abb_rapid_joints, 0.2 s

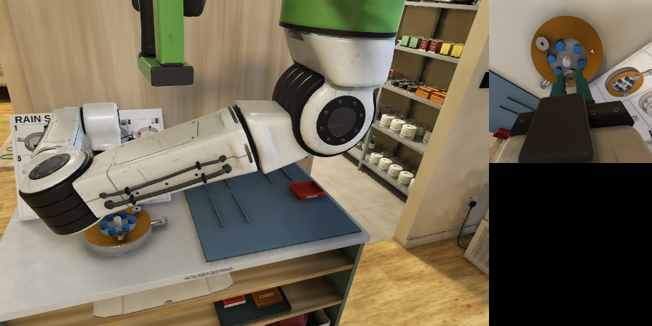R joints -78 68 88 85 -69 -90 -146, 760 264 959, -1 -1 -100, 64 77 -1, 23. Torso joints 533. Base. Camera -5 287 1463, 78 -41 -47, -43 -90 7
MoveAbsJ [-78.3,68.4,88.3,84.7,-68.9,-89.9,-146.1], vmax, fine, tool0;
g_MoveTo 23.2;
Set_torso [533.1];
Set_base [0.0,0.0,0.0];

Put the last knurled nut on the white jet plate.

MoveAbsJ [-77.2,68.6,86.3,76.7,-68.7,-88.3,-147.0], vmax, fine, tool0;
g_MoveTo 14.3;
